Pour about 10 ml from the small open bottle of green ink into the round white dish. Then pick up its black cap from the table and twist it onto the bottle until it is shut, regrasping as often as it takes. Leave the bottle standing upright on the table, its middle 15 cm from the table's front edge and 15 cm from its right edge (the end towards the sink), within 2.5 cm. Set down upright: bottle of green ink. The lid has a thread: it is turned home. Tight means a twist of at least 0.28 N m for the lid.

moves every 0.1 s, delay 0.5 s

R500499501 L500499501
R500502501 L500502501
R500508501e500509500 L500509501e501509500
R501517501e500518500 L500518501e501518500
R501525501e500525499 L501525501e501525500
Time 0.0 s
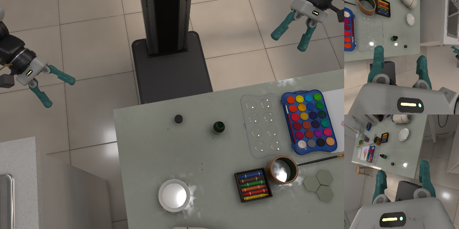C572 R433665318565558451425539446072e430571378 L572652346460568439410457510072e570555422

R500527501e499527498 L501527501e503526499
R500526501e499526499 L501526501e503525499
R500523501e499524500 L500524502e501524500
R500520502e501522501 L500520502e498522501
R500514502e502518503 L500514502e493519502
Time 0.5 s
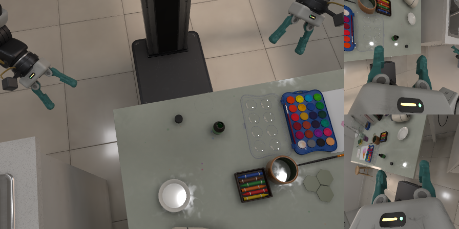C572 R433671318565558451425539446072e430577377 L572658346460568439410457510072e571561422

L500506501
hold
hold
hold
hold
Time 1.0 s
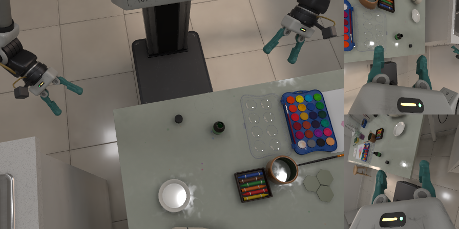C572 R433682319565558451425539446072e430588377 L572669346460568439410457510072e571572422

R507502502499500501500
R515505504498499502500
R529510507497499503500
R540514510495498504500
R549517512494498505500
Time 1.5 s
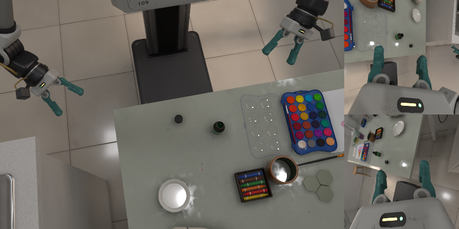C572 R433683319565558451425539446072e430589378 L572669346460568439410457510072e570573422

R552518513494497506500
R553518514494497506500
R553518514494497506500
R552518514494498506500
R552519513494498506500
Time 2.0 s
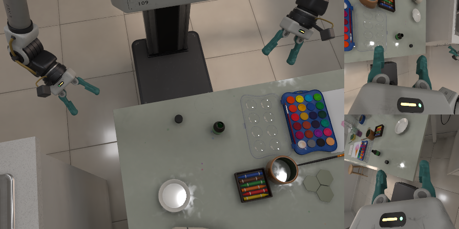C572 R447688321564558449425531442072e433587377 L572669346460568439410457510072e570573422

R547517512495498505500e541510474
R541515511496498505500e570509473
R539513510495498505500e588511479
R544514510494498505500e592517488
R549516509493497505490e587522498
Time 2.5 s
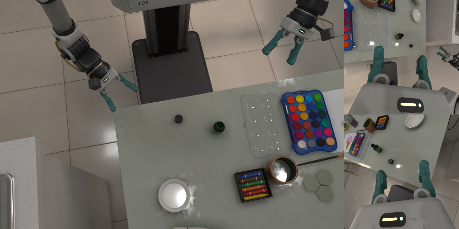C572 R475698328560559445425517436072e438590371 L572669346460568439410457510072e570573422

R550517505492496503500e574527503
R550518499491495499500e562531506
R548517492491493495500e552536506
R545517487491491492500e546540507
R542515482490489490500e538543506
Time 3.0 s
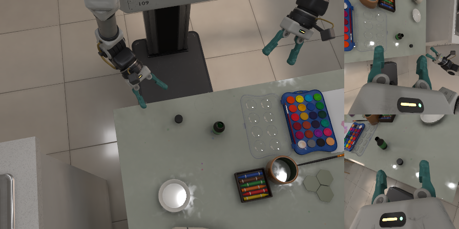C572 R494705332558559444427507432072e475597363 L572669346460568439410457510072e570573422

R538514481490489489500e531545506
R534512481491490489500e525544507
R528511484493491491500e520539508
R520507489495493493500e514530507
R513503494497496495500e508519505
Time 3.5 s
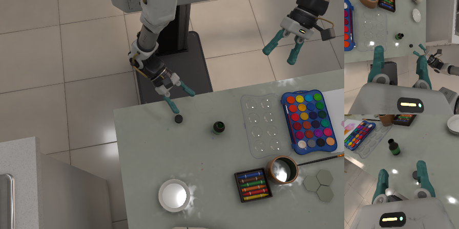C572 R516714328569546444437501423062e500614366 L572669346460568439410457510072e570573422

R505501497
R501500499
hold
hold
hold
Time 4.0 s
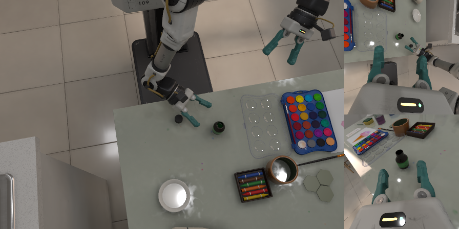C572 R529719321581531450448500415062e508630369 L572669346460568439410457510072e570573422

hold
hold
R498498501
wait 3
R504504498e505506505
R509509495e508514508 Le501500499
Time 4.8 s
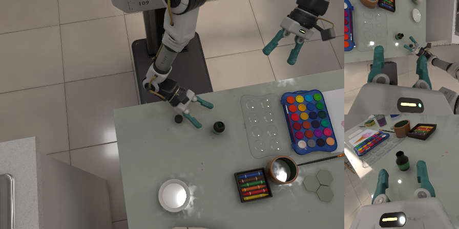C572 R529719321581530450448500415062e508631369 L572669346460568439410457510072e570573422

R516514491e508519507
R521516489e502519502
R521516488
R519511489
R516506491
R514504493
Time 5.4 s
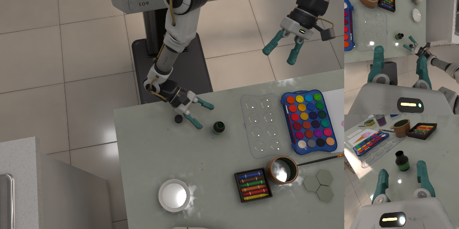C572 R532721319581530450448500415062e511635371 L572669346460568439410457510072e570573422

R510502494
R506501496
hold
hold
hold
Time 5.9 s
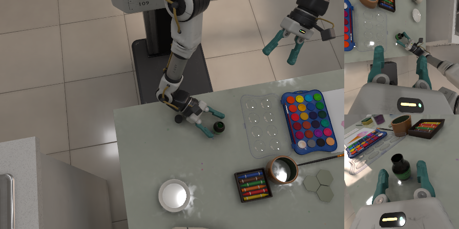C572 R541727314581530450448500415062e510641371 L572669346460568439410457510072e569573422

R499499501500500500462
hold
hold
hold
hold
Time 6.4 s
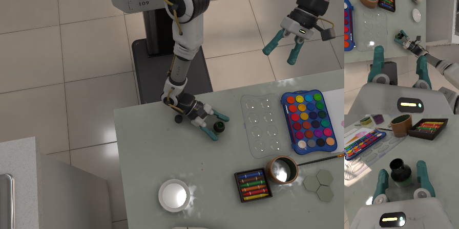C572 R544728312581530450448500415062e510641371 L572669346460568439410457510072e569573422

hold
hold
hold
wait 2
R499494501
R499487500
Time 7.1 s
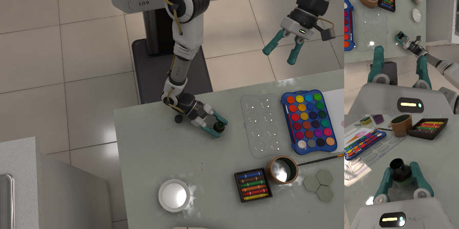C572 R544728312581530450448500415035e510641371 L572669346460568439410457510072e569573422

R499475499
R497468495500501500500
R491469482500504500500
R484476468500507500500
R477485456499510500500
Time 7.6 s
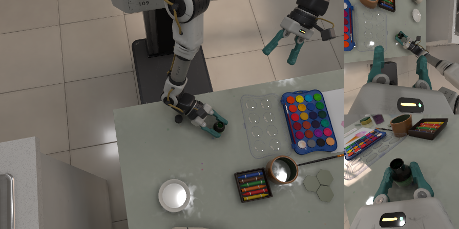C572 R544726312581530450448500415035e511640371 L572669346460568439410457510072e569573422

R476490453499512499500
R474496452500512500500
R475499453500512500500
R475503455500512500500
R476505456500512500500
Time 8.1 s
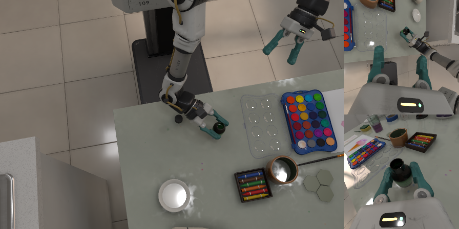C572 R540715304578531446443500418035e509631370 L572669346460568439410457510072e569573422

R478506461500511500500
R481505466500509500500
R485504476500507500500
R490502485
R495501494499502500500
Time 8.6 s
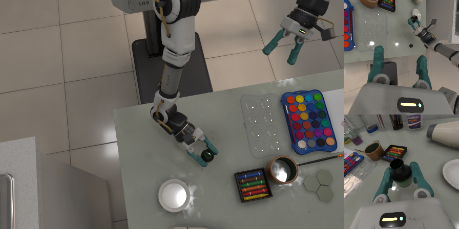C572 R529715281567530432428500430035e501637362 L572669346460568439410457510072e569573422

hold
R499499501500501500500
hold
hold
R499499500501501498500
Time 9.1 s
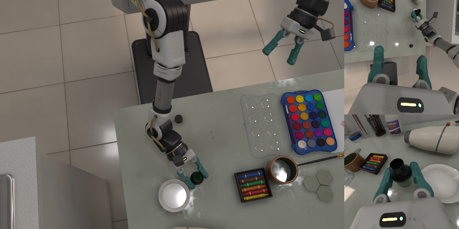C572 R522717268559530425421500438035e496643359 L572669346460568439410457510072e569573422

R498499499504502495500
R496499498507504491500
R495499497509505487500
R495499497511505485500
R494499496512505485500
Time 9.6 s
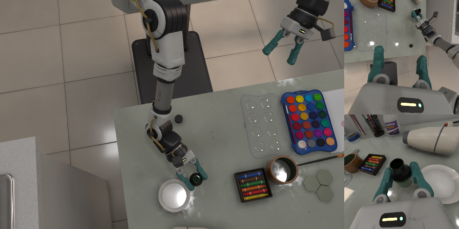C572 R522717268558530424421500439035e496643359 L572669346460568439410457510072e569573422

R494499496512506485500
R494500497511506485500
R493500497511506485500
R493500497512506485500
R492500497512506485500
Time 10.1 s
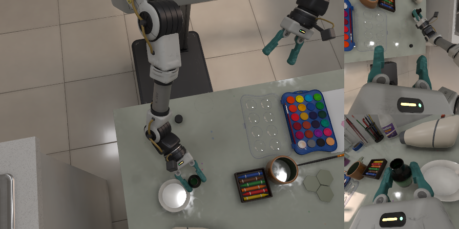C572 R520718266558530424419523447035e492642357 L572669346460568439410457510072e569573422

R492500497512506485500
R492501496511506485500
R493500496511506485500
R493500497512506484500e486502495
R493500497512506485500e486503494
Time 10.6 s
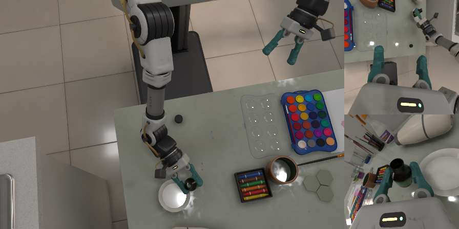C572 R517718264558530424423552462035e488642354 L572669346460568439410457510072e569573422

R494499497511506485500
R495500498510505486500
R496499498509505488500
R498499499508504490500
R499499500507503492500
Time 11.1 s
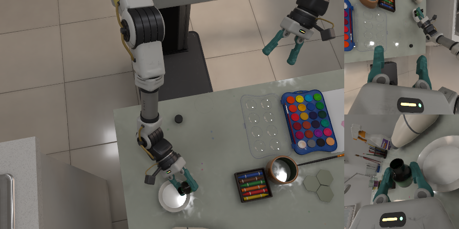C572 R514719262558530424439577484035e482643352 L572669346460568439410457510072e570573422

R500499501505502493500
R500499501505502493500
R500499501504503494500
R499498500505503494500
R499498500505503494500
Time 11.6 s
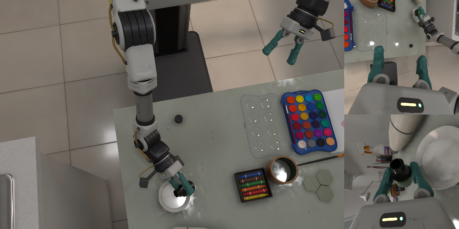C572 R513719260558530424454589500035e479644351 L572669346460568439410457510072e570573422

R499499500505502493500
R500499501504502494500
R500500501504502494500
R500499501504502495500
R499499501503501496500
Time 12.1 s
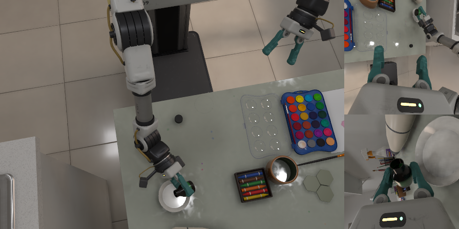C572 R513719260558530424463592509035e478644351 L572669346460568439410457510072e570573422

hold
hold
hold
R499499501500501500500
hold
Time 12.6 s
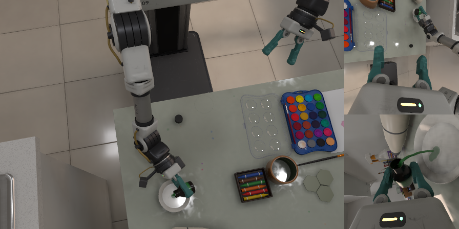C572 R513719260558530424473595517035e476644351 L572669346460568439410457510072e570573422

hold
hold
hold
hold
R500498501
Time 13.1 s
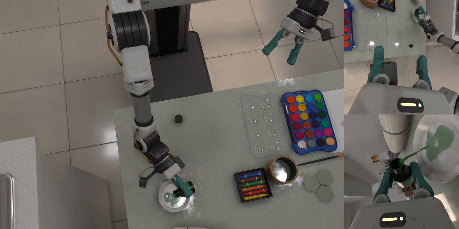C572 R513719260558530424474595518035e476644351 L572669346460568439410457510072e570573422

hold
hold
hold
hold
hold
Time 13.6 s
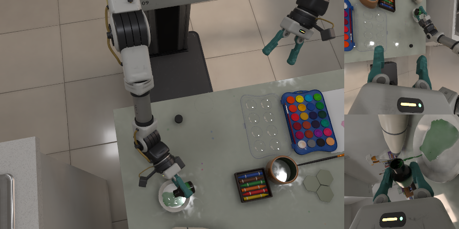C572 R513719260558530424474595518035e476644351 L572669346460568439410457510072e570573422

hold
hold
hold
hold
hold
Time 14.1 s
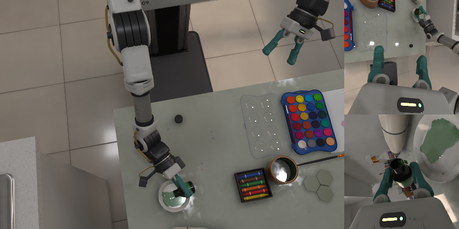C572 R513719260558530424474595518035e477644351 L572669346460568439410457510072e570573422

hold
hold
hold
hold
hold
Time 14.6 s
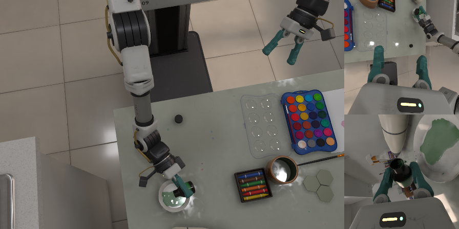C572 R513719260558530424474595518035e477644351 L572669346460568439410457510072e570573422

hold
hold
hold
R500499501498499502500
R500499502495497506500 L499499500
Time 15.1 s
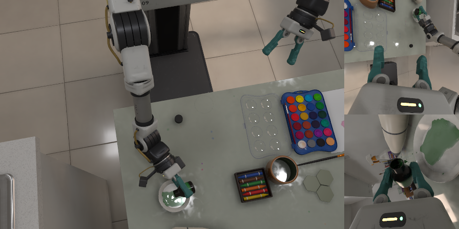C572 R513719260558530424474595518035e477644351 L572669346460568439410457510072e570573422

R499498502492496510500 L499500493500498500500
R499498502490495513500 L498501483500495501500
R499498502489494514500 L497502467500490502500
R499499502488494515500 L496503454501485502500
R498500502488494515500 L492506446503482503500
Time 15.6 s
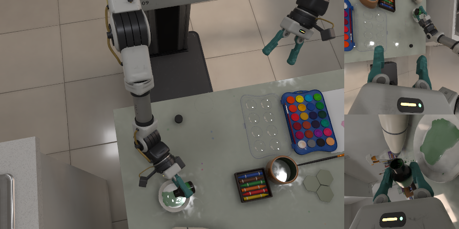C572 R513719260558530424472595516035e477644351 L572669346460568439410457510072e570573422

R498500501488494515500 L487509445504480504500
R498500501489494515500 L482512450506480505500
R498499501489494514500 L478514457508480505500e518525469
R497499501489495513500 L475515467508482505500e516526472
R497499501490495512500 L476515475508484504500e508522473
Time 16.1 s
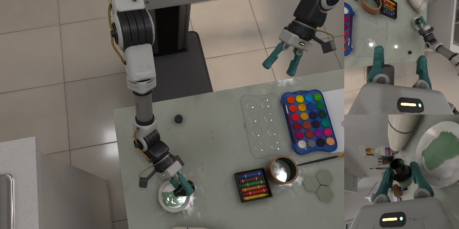C572 R513719261558530424451587497035e480644351 L571671332468568434411454497072e576577415

R498499500490495513500 L473517480509485504500
R498499500490495513500 L468521483511485504500
R497500500489495514500 L463525488513485505500
R496500500488494514500 L460527494515485504500
R496500500488494515500 L458528501516486503500
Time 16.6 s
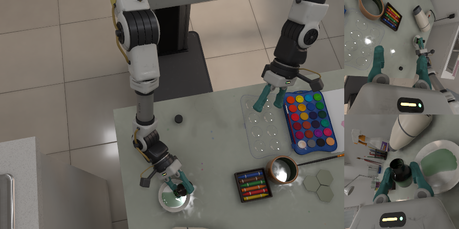C572 R512720261558530424433571477035e482645352 L562678311481574435421449465072e583588400

R495500502488494515500 L455528507517487502500
R493500510489493514500 L455528512517488502500
R489500525490492512500 L455528517518488501500
R485500538490491511500 L455528522518489500500
R482500548491491510500e510484502 L456526527518490499500
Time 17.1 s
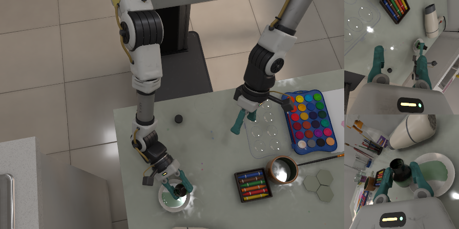C572 R510720260558530424422545457035e483646353 L544692304491587451438456435072e578599385

R481501552492490509500 L456525531519491499500
R481501554492489508500 L457524532519492499500
R482501551492490507500 L464524528516493499476
R484501547493491507500 L476528519511496499500
R487501539495492506500 L488527510505498499500
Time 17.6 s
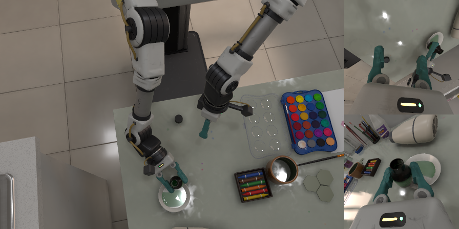C572 R505721270561530426421522443035e488641355 L525704311496597474452476416072e566610373

R492500527496494504500 L496520504502499500500
R495500516 L499511502
R498500508
R499500504500499500500
hold
